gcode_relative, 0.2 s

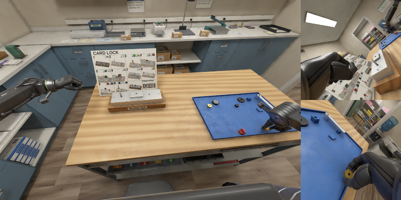R 339 -645 39, 0 0 -100, 8 -100 0, 19, tips 13 23 104, 20 54 106, 5 54 105, -8 34 48, -18 34 44. L 597 319 171, 29 -62 -73, -24 69 -68, 0, tips 29 -54 85, 17 -35 54, 4 -34 54, -8 -32 49, -19 -32 46. Base. Head -5 48. Camera 132 -7 551, 67 -6 -74, -9 -100 0

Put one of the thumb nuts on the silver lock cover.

T1 G91 G1 X0.8 Y-0.3 Z7.4 A0.0 B0.0 C0.0 S4.0
